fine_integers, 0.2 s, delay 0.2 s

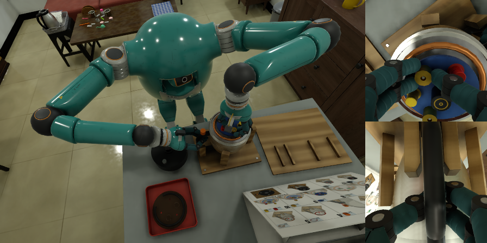R 430 36 130, 1 84 -54, -100 1 0, 0, tips 0 3 143, 12 11 147, -12 4 145. L 457 134 218, 3 5 -100, -62 -79 -5, 11, tips 0 13 144, 12 -14 147, -12 -15 146. Base. Camera 745 -34 784, -54 1 -84, 19 97 -11
43023,3604,13042,-16047,16248,8713,0,0,277,14350,1151,1093,14745,-1152,424,14494,45679,13396,21785,-29206,10068,-162,1060,0,1298,14410,1152,-1396,14659,-1151,-1549,14574,0,0,0

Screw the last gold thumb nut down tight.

43117,3288,13140,-16035,16246,8709,0,0,763,14170,1152,505,14519,-1151,-487,14032,45645,13339,23263,-29324,9690,-133,983,0,1230,14381,1151,-1324,14627,-1152,-1434,14527,-5,3,2
